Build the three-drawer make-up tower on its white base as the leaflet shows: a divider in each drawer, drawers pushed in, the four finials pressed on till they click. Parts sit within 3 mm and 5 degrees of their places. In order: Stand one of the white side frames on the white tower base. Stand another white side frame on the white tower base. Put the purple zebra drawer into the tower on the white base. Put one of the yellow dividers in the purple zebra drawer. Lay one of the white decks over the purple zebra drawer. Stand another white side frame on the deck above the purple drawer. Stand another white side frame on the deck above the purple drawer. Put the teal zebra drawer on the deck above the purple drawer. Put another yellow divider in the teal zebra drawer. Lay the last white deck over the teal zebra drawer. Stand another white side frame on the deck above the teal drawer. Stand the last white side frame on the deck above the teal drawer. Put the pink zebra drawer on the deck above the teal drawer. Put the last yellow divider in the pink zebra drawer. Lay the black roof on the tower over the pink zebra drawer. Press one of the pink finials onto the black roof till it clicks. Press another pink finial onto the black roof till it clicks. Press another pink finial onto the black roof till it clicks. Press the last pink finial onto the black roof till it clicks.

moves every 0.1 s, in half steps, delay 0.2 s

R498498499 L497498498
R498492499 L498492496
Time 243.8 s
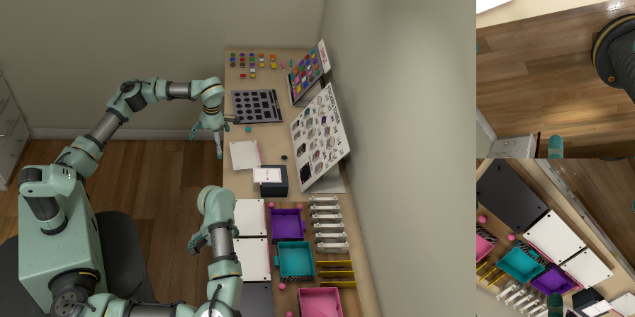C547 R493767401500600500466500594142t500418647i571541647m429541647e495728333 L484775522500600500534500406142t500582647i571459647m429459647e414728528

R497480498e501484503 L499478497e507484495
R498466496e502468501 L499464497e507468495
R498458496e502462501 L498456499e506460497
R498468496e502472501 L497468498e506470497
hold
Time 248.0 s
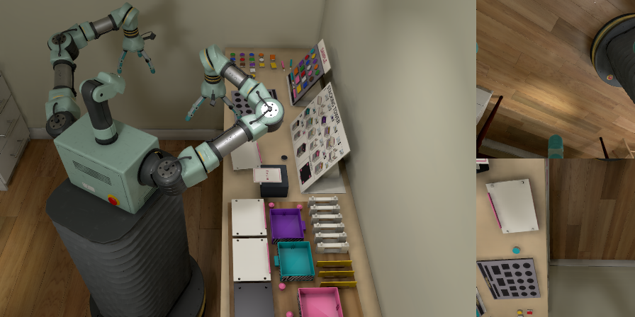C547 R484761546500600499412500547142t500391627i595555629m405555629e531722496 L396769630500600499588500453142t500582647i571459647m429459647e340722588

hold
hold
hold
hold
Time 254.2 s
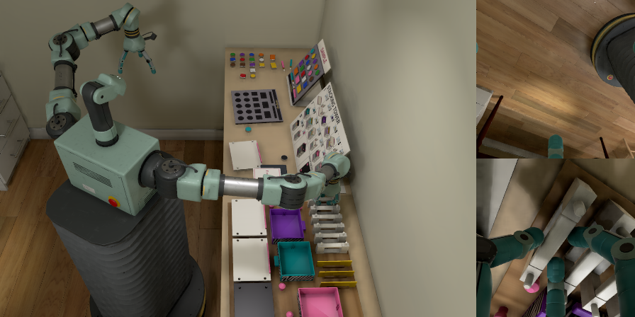C547 R594831497499600509503509400026t500479647i518510647m482511646e546751443 L397769629500600500588500453142t500582647i571459647m429459647e341722588

R498486499t500499500m504497500
R498474499m505497500
R496454500m505497499
R497436498m503498499
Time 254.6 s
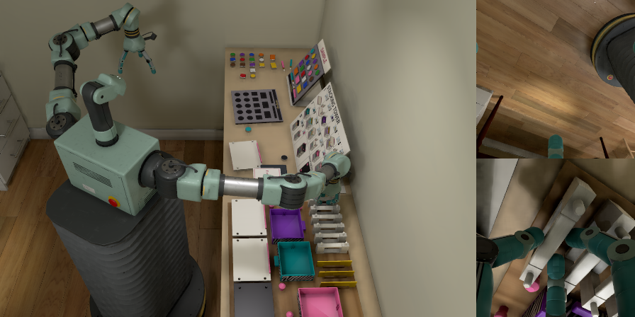C547 R594830497499600509503509400022t500479647i516510647m485509647e546751443 L397769629500600500588500453142t500582647i571459647m429459647e341722588

R497410498t500514494i484491491m514491491
R495394497t500526486i471483479m527483479
R487396499t500533478i464479468m534479468
R475412499t500532479i473481475m528479473
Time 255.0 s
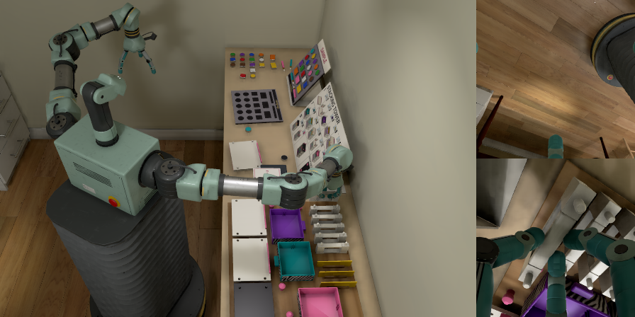C547 R594819497500600509503509400014t500480647i511508645m491508645e546747441 L397769629500600500588500453142t500582647i571459647m429459647e341722588

R462440499t500532479i475481478m526480474
R454464496i476481478
R463484497m525479474
hold
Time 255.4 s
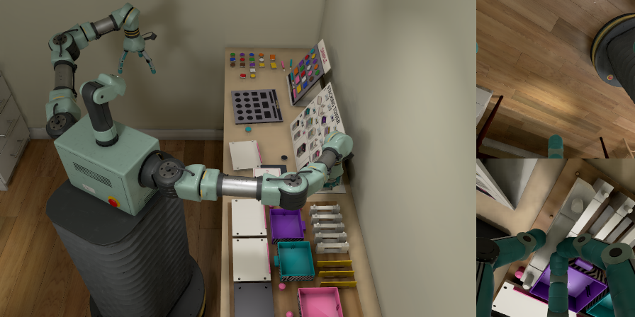C547 R590805497500600509503509400008t500481646i506506642m495507643e546742437 L397769629500600500588500453142t500582647i571459647m429459647e341722588

hold
Ri477480478m525478475
hold
R493496500
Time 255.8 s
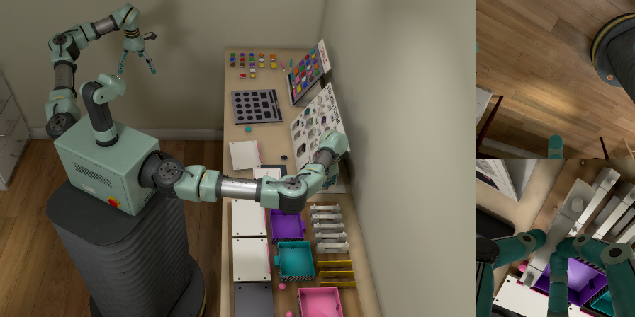C547 R586804497500600509503509400008t500481646i506506642m495507643e545742434 L397769629500600500588500453142t500582647i571459647m429459647e341722588

R478496510500498500500
R456494525
R427494543501498498500i478479479m524477475
R407496557503498499500
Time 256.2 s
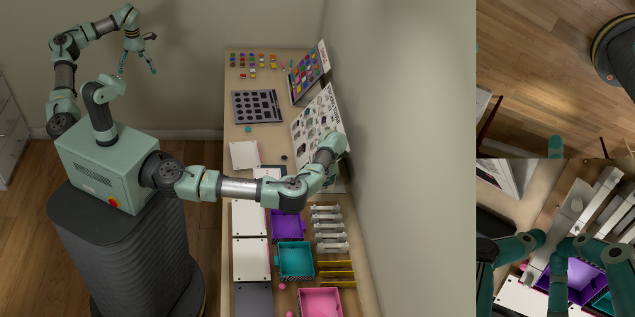C547 R585804498499600509504509400007t500481646i506506642m495507643e545742434 L397769629500600500588500453142t500582647i571459647m429459647e341722588

R395498567
R393498570502498501500
R393498575503498499500t500533478i479480479m523477476e506490550
R394500580504496500500
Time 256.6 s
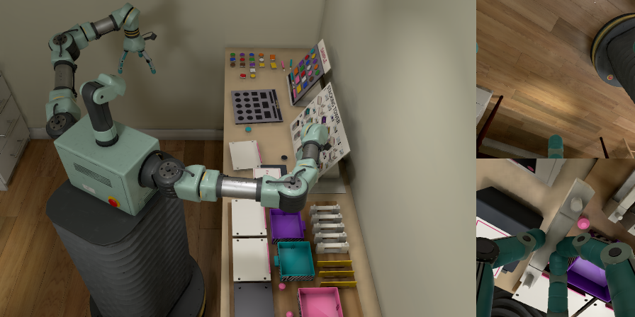C547 R569804508500600510505510401007t500481646i506506642m495506643e545742435 L397769629500600500588500453142t500582647i571459647m429459647e341722588

R398500585
R404500588i479479480m522477476
R409500591502498501500
R411500594503496499500
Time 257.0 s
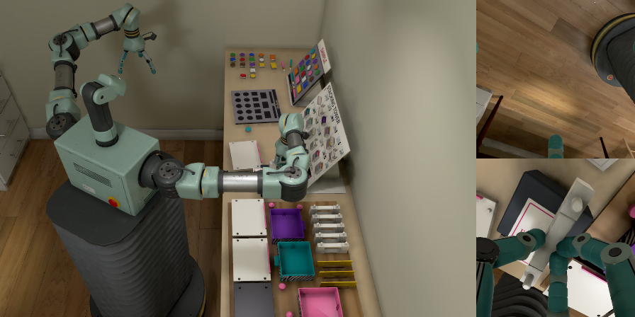C547 R551804522500599511507511401007t500481646i506506642m495506643e546740443 L397769629500600500588500453142t500582647i571459647m429459647e341722588

R417500600504496500500i480479481m522476477
R420500604
R425500607504498500500
R431500608
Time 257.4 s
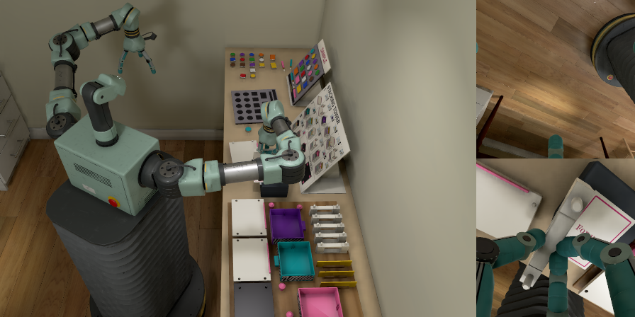C547 R536805540500599513509513401007t500481646i506506642m495506643e546740460 L397769629500600500588500453142t500582647i571459647m429459647e341722588

R436502611503498499500t500533477i481479481m521476476
R442502614503496499500
R445502616504496500500
R450506612t500534477i482479482m520476477
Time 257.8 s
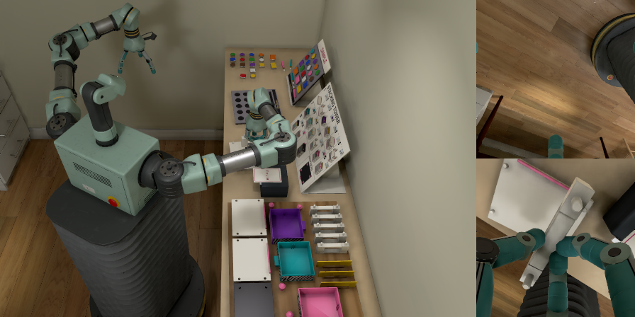C547 R524806559500599514510514401007t500481646i506505643m495506643e542740480 L397769629500600500588500453142t500582647i571459647m429459647e341722588

R456516597
R467530578503498499500
R479548548
R491562525i483479483m519476478
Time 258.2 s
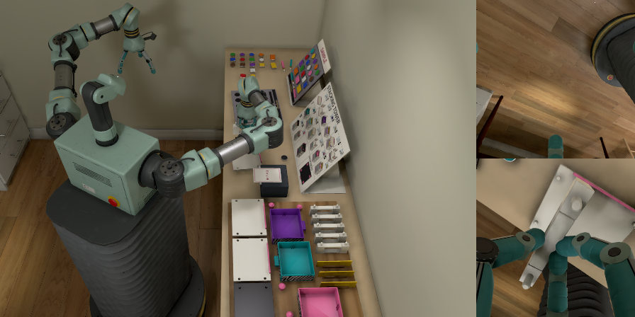C547 R515808579499599515511515402007t500481646i506505643m495506643e533742499 L397769630500600500588500453142t500582647i571459647m429459647e341722588

R496566507
R500558500
R499536497
Rt500535476i484479484m518475479
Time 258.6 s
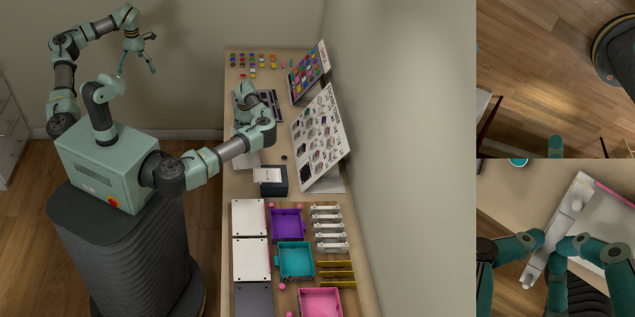C547 R513819584499599515512515402007t500481646i506505643m495506643e528748506 L397769630500600500588500453142t500582647i571459647m429459647e341722588

hold
R499498497
hold
Ri485479485
hold
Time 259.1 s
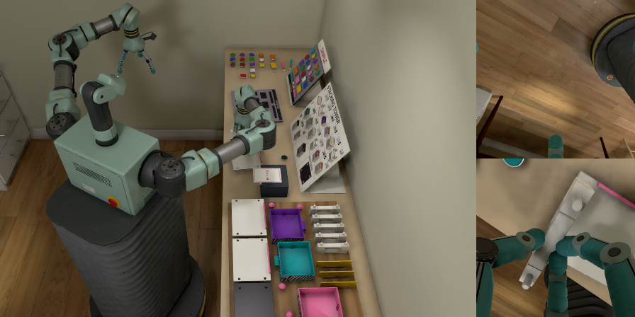C547 R513822584499599516512516402007t500481646i506505643m495506643e528751506 L397769630500600500588500453142t500582647i571459647m429459647e341722588

hold
R500498496i486478485m517475480
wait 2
R500508496499502497500
R499518495500502496500t500535475i487478486m516474480
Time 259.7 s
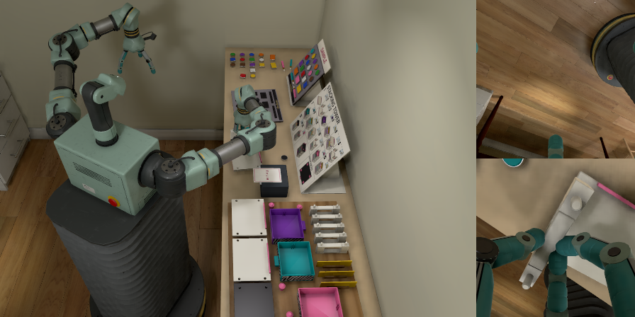C547 R513822584499599516512516402007t500480646i506505643m495505643e528752506 L397769630500600500588500453142t500582647i571459647m429459647e341722588

R498524496500502496500
R498520496
R499516497
R499514497
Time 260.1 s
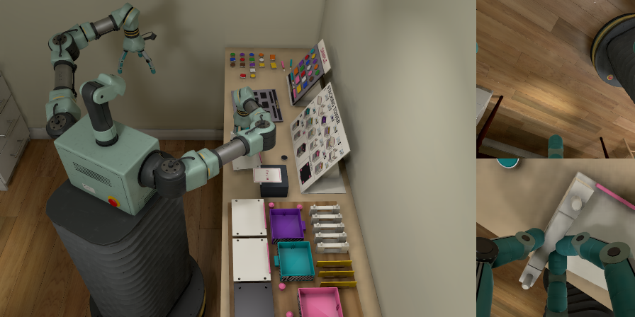C547 R514825584501599516511515402007t500480646i506505643m495505643e527753506 L397769630500600500588500453142t500582647i571459647m429459647e341722588

R501514498
R499512497i488478486m515475481
R500508496
hold
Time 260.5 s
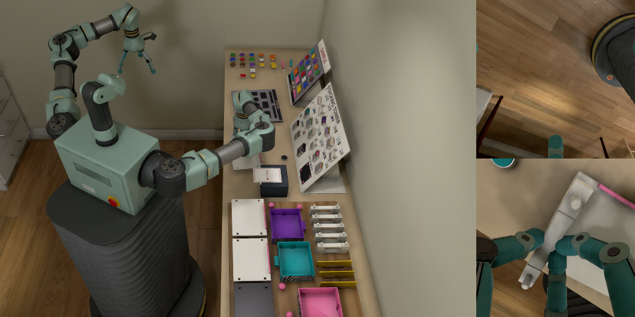C547 R513829584502599516511515402007t500480646i506505643m495505643e527755507 L397769630500600500588500453142t500582647i571459647m429459647e341722588

hold
Rt500520490i492490494m510488492
R501498498t500501500i499500500m501500500
Rt500499500i501501500m499501500
R501496498t500498500i502501500m498501500
R499490497t500497499i503501500m497501499
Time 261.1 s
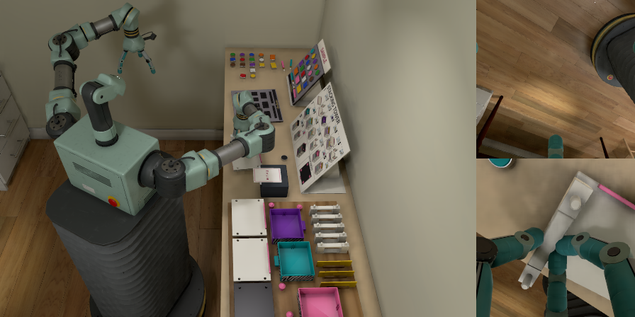C547 R513829584502599516511516402009t500479647i507505643m495505644e527755506 L397769629500600500588500453142t500582647i571459647m429459647e341722588

R500482496t500493499i511505501m488505501
R500466496t500492499i514506502m484507502
R501454494t500496500i512506503
R506438490t500501500m492503502
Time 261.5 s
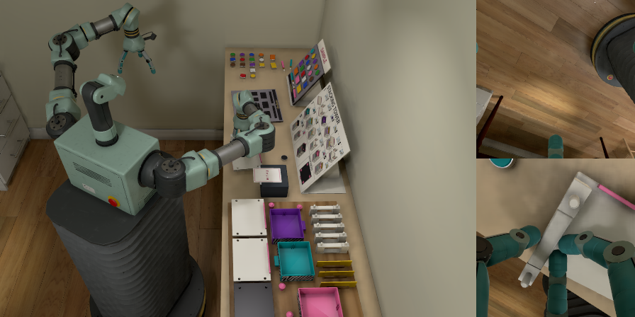C547 R513828584502599516511515402017t500474646i510507644m491508643e527755506 L397769630500600500588500453142t500582647i571459647m429459647e341722588

R515430478t500504500i504502501
R535438455500502500500
R554456434
R570474413497502501500
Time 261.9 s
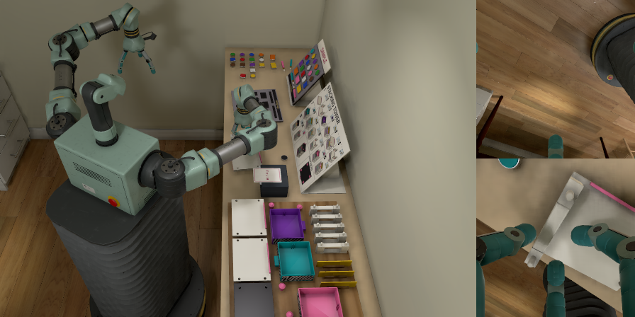C547 R515819582502599516511516402037t500472646i522513646m477513646e529749504 L397769630500600500588500453142t500582647i571459647m429459647e341722588

R579484402
R582488397496502502500
R583490395
R582488397497502501500
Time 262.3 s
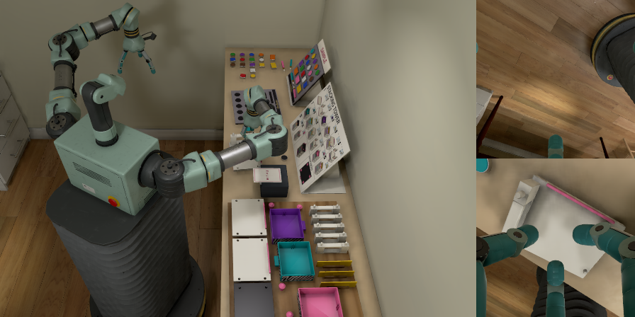C547 R526813569502599515510515402037t500473646i523513646m477513646e537745491 L397769629500600500588500453142t500582647i571459647m429459647e341722588

R582488397497502501500
R582486397497502501500
R582488397497502501500
R582488397497502501500
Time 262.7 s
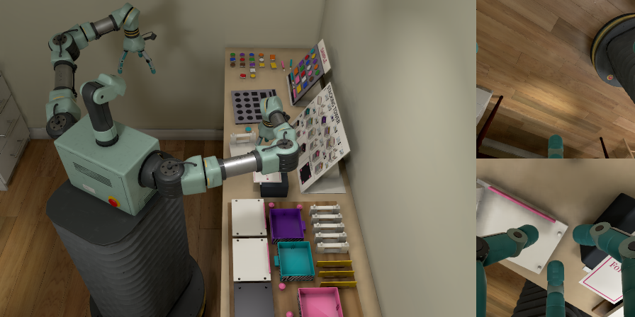C547 R541812551501599514509514401037t500473646i523513646m477513646e544744473 L397769629500600500588500453142t500582647i571459647m429459647e341722588

R581488399497502501500
R581488399497504501500
R581488399
R582488397497502501500e498496435
